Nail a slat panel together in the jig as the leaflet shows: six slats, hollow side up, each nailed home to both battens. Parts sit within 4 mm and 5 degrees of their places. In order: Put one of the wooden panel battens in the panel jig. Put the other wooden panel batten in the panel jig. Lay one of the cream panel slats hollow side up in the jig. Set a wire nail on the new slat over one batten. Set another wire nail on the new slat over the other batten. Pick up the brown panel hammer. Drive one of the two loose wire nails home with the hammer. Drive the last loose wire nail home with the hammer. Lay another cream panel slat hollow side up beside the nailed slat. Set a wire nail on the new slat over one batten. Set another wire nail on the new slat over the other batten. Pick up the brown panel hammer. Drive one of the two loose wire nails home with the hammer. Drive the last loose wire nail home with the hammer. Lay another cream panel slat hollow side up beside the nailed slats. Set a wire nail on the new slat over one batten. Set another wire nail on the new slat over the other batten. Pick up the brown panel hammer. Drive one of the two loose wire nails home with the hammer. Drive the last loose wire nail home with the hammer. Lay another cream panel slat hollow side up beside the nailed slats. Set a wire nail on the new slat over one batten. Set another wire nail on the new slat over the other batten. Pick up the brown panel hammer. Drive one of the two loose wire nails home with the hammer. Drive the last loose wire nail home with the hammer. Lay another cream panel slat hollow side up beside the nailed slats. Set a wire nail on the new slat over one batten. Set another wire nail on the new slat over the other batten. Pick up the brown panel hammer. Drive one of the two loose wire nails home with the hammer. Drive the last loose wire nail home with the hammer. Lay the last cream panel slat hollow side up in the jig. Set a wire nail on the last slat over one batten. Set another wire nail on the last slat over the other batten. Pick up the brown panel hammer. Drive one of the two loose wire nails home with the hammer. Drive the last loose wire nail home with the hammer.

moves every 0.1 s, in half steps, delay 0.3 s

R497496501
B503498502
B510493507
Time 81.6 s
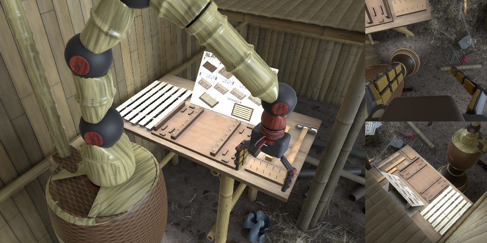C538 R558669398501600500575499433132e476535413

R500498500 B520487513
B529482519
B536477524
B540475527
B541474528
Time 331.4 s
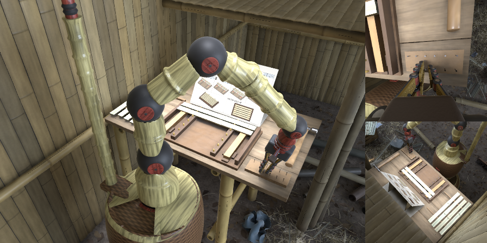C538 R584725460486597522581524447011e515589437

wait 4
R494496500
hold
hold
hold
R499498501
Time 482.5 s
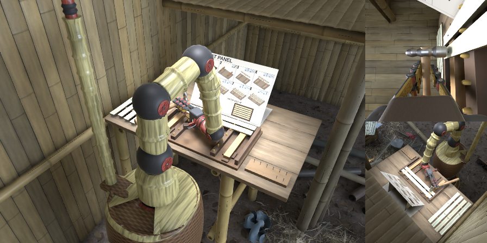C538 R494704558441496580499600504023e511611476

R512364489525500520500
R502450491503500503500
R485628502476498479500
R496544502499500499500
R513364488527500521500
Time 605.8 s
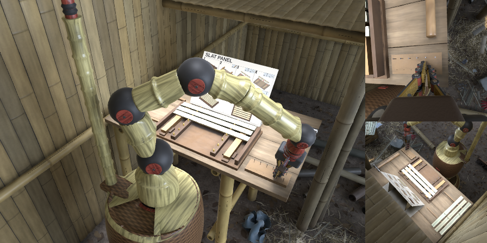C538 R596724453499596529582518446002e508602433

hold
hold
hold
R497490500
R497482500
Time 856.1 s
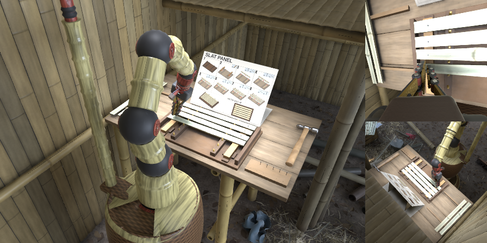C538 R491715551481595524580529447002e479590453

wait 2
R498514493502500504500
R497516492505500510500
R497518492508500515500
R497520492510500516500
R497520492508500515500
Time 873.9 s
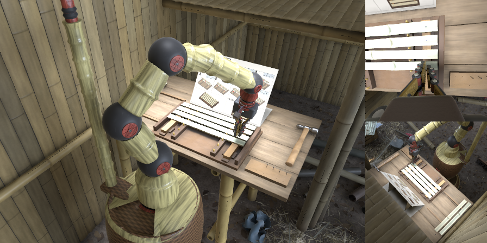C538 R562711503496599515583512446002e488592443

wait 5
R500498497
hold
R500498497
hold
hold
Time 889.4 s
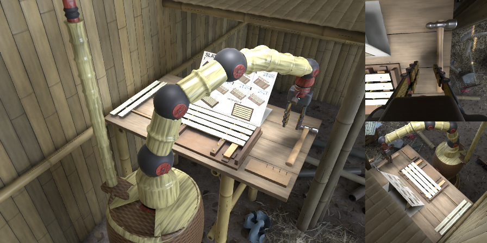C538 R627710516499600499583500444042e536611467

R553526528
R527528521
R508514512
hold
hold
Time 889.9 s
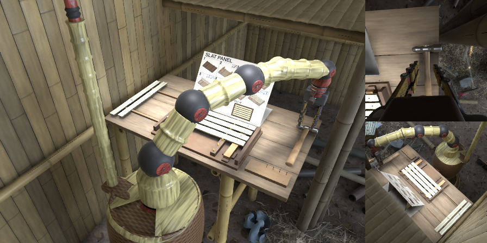C538 R647716525499600499583500444042e555629476

hold
hold
hold
hold
hold
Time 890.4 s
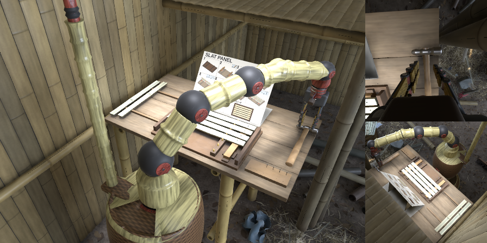C538 R648717526500600500583500444042e556632477

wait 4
R501512499
R506530500500498500500
R506542500
R500542500
R496536499
R496530499
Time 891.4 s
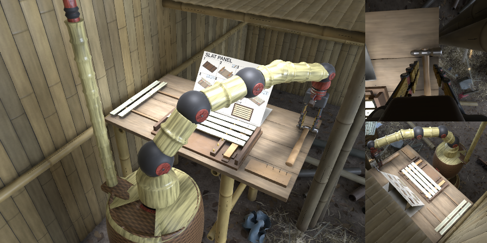C538 R649721526500600500583500444042e557634477

R499516499
R499504499
hold
R496494499500500500460
R497494500500500500460
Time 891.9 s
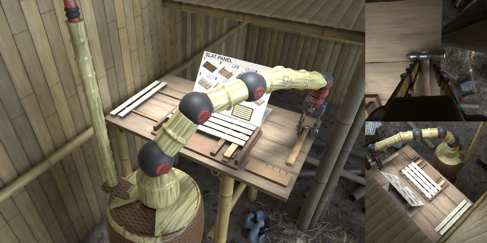C538 R649730526500600500583500444042e558638478

R497496500500500500460
Re502520504
hold
R497496500500500500460
hold
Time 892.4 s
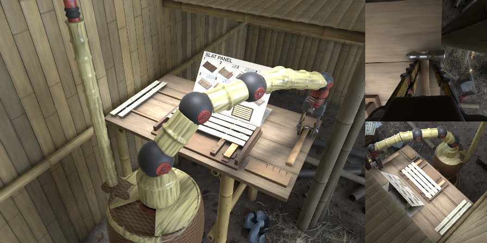C538 R649730526500600500583500444042e558638478

hold
R497496497
hold
hold
hold
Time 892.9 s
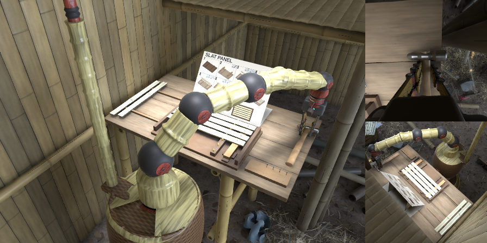C538 R649730526499600500583500444024e558639478

R497474497
R496450496
R487420494504502501500
R471408488509504508500
R456416477515506516500
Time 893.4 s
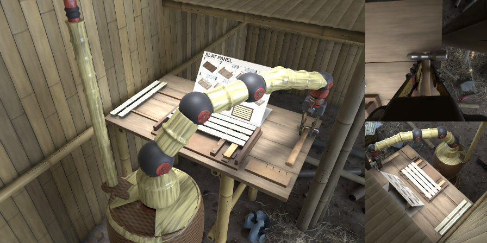C538 R649730526499600500583501444024e558638478

R443436468520510526500
R435450464522510530500
R433452465523510531500
R430452465525510530500
R428452463525510530500
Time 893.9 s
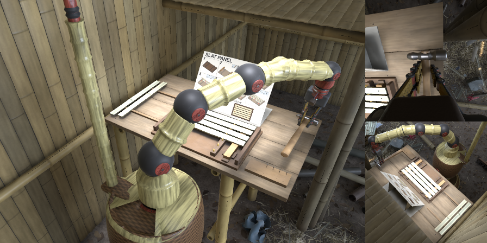C538 R641712521489599510580515441024e554625470

R427452465525510530500
R427456468525510530500
R429462472524512527500
R429464475526512525500
R432466477528514522500
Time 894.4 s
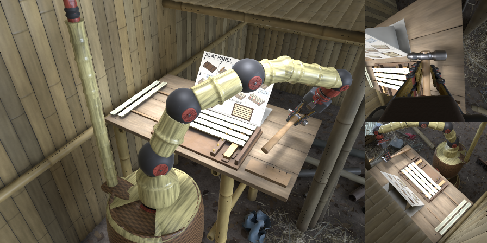C538 R623701512467588533566547441024e549615458

R433470479531516519500
R432474483531516516500
R431476484532516515500
R430476486532516515500
R431476484531516516500
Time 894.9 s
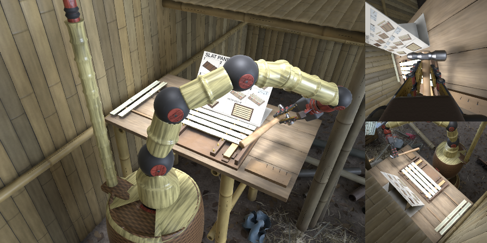C538 R606694506456569558547572449024e540607446

R431476484531516516500
R433478486534516516500
R430480486534514516500
R430478486532514515500
R433478486531516516500
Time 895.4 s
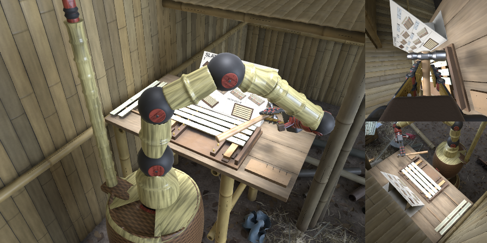C538 R588689502460543581529589466024e528601438

R431478484531516516500
R431478484532514515500
R431478484532514515500
R433480486532514515500
R437480487531514514500
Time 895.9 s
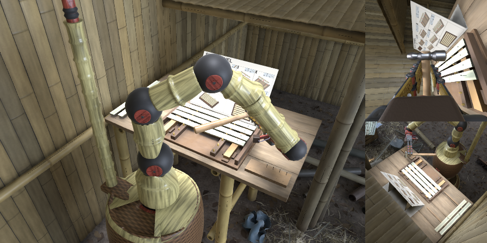C538 R570684499470513595513599491024e518600433

R448484489523510510500
R464488492516506506500
R481492494510502504500
Re477516501
R497496500500500500500
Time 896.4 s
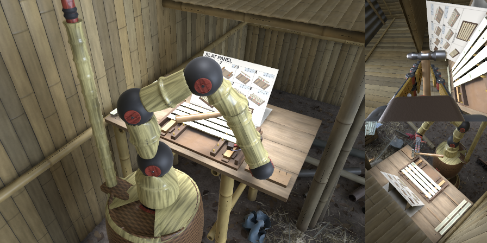C538 R554680495484484597501599516024e512601431

hold
R497494500
hold
hold
hold
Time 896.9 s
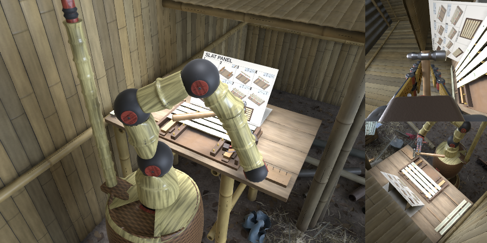C538 R552680495485481597500598520024e510602431

R496496496501500501500
R494518498499500501500
R495630517471502496500
R495708533453502493500
R496550507489500501500
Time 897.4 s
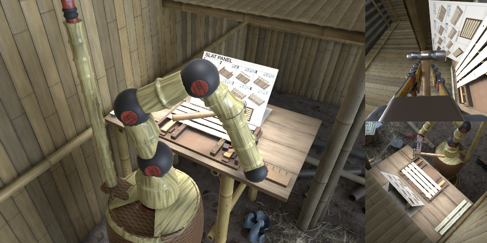C538 R552680495485480597500598520024e511602431

R499358477529500504500
R494448489503500500500
R488628519470500495500
R501542508497500500500
R504360480532500507500
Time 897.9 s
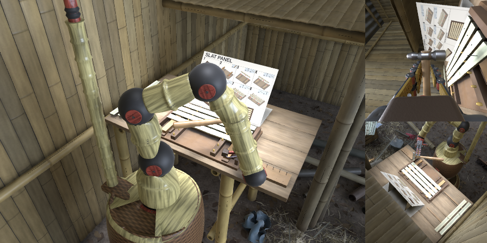C538 R552688495486488598501599513024e514605430

R495446488504500501500
R485628517470498495500
R498542509497500500500
R507338477537500506500
R498312466534500504500
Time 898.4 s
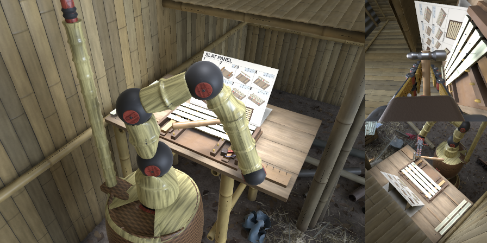C538 R550697496485495599502600505024e514604430

R486414482518498500500
R497484497510498501500
hold
hold
hold
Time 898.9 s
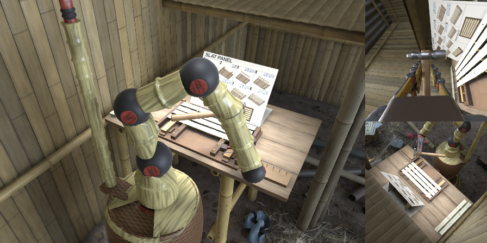C538 R551680494486480597499598520023e511601430

hold
hold
Re476510503
Re476510503
hold
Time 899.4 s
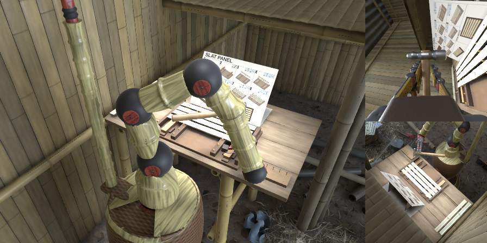C538 R551680494485479597499598521023e512602430

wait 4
R497496500
hold
hold
R497632521467502495500
R495724536444502491500
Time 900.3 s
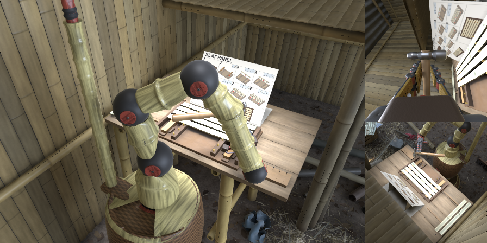C538 R551680494485479597499598521023e510603430

R496566510484500500500e514522502
R500360479527500505500e443460498
R494450489503500500500e474478496
R488632516468500493500
R501546508499500501500
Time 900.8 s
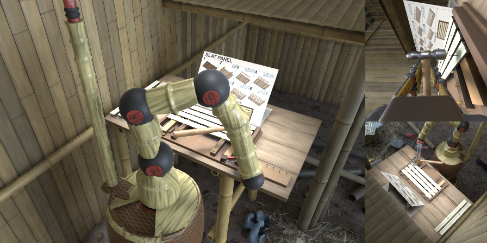C538 R552698497486493599501600507024e518611431

R504362480534500506500
R496450489504500501500
R487630515468500493500
R496542507497500500500e521526503
R503362481532500507500
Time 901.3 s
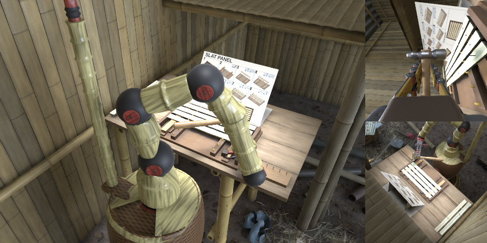C538 R552692496486490598500599511023e513606431

R496450489504500501500
R488632516468498493500
R499544507497500500500
R504362480532500507500
R494450489504500501500
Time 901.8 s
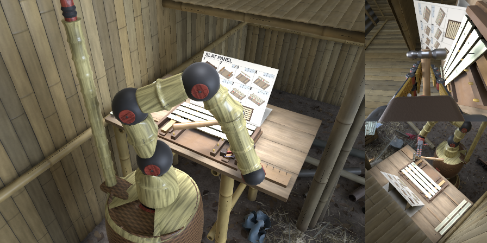C538 R550698497485497599503600504023e511605431

R487628515470498495500
R498542506497500500500e516528503
R504360480533500505500
R495450490504500501500
R488630516470500495500
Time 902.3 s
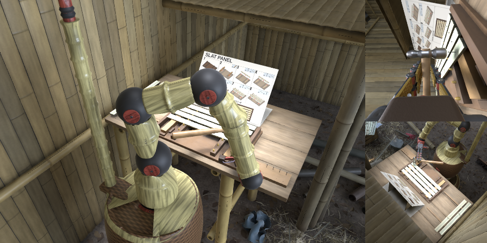C538 R550705498485500599503600501023e517610431

R498542506497500500500
R504338477537500506500
R498314469536500505500
R488412484
hold
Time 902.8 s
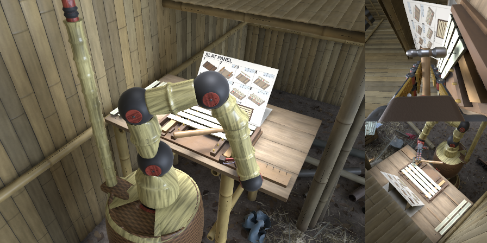C538 R551699497486492599501600508023e518612431

R504496501503498500500
hold
hold
hold
hold
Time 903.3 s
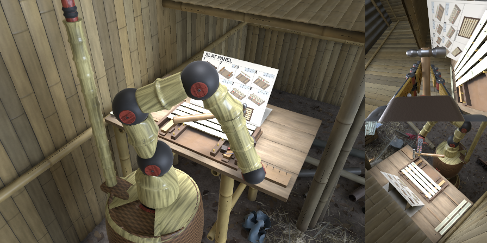C538 R550682495485481597500598520023e510604431

hold
R496494502499500499500
R492516506490500499500
R494628522464502495500
R495708530450502493500
R499550507490500499500e511520502
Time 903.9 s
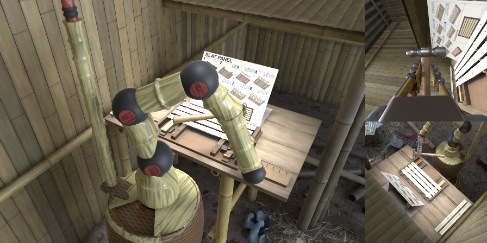C538 R550682494485481597500598519023e510603431

R500358479530500505500
R494450489503500500500
R490632515468500493500
R499544507497500500500
R505360483532500507500
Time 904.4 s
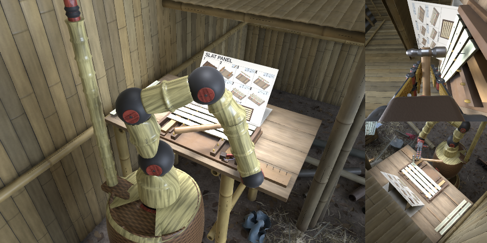C538 R551693497486492599501600508023e511606431

R496450489504500501500
R488630513468500493500
R498542506497500500500e519528503
R503358481533500505500
R495448490503500500500
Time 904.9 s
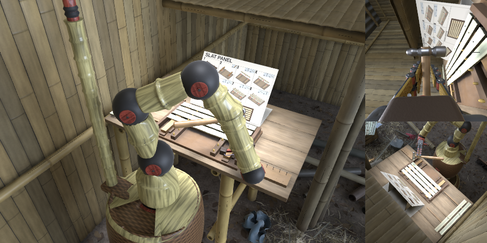C538 R550690496486491599501600509023e511604431

R488628514468500493500
R498540506497500500500
R503360481532500507500
R498448490504500501500
R488628513468500493500
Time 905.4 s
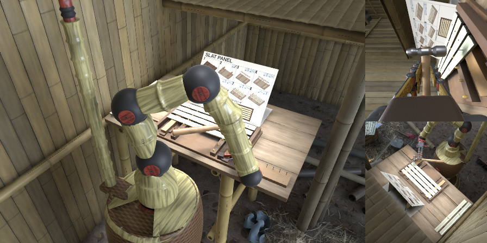C538 R548700497485499599503600501023e515610431

R498540506497500500500e519528503
R503358481533500505500
R496448489503500500500
R488628514468500493500
R498540506497500500500
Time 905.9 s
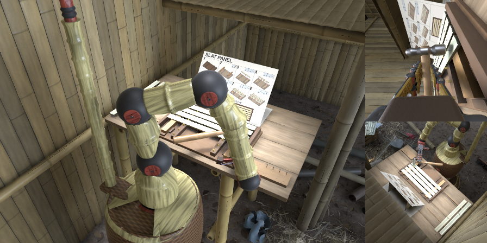C538 R549706498486498599502600502023e517611431

R503358481532500507500
R496448489501500501500
R488628514467498492500
R498540506497500500500e519528503
R506358481533500505500
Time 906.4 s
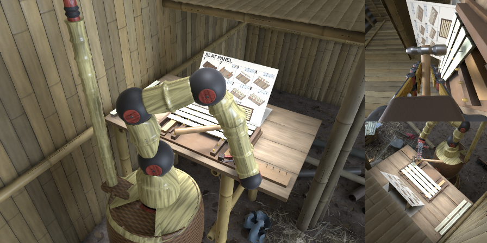C538 R550695497486492599500600508023e512606431

R496448489503500500500
R488628514467500492500
R498540506497500500500
R503358481533500505500
R496448489503500500500
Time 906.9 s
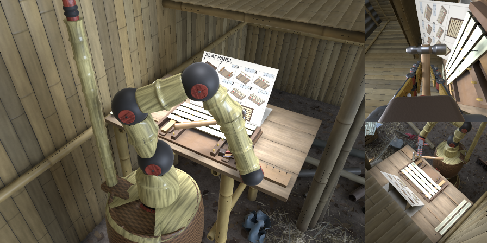C538 R549695496485496599502600505023e511606431

R488628513468500493500
R498540506497500500500
R503358481533500505500e449462498
R496448489501500501500e466470496
R485628514467500492500
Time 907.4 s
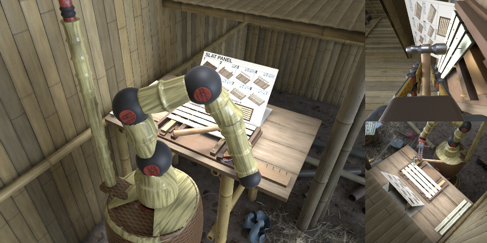C538 R547707498485502599503600498023e516610431

R498540506497500500500
R506336478539500505500
R500314470536498505500
R488412484
hold
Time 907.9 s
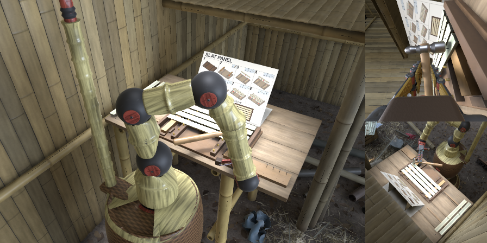C538 R547710498485502599504600498024e517612431

hold
hold
R497492497
hold
hold
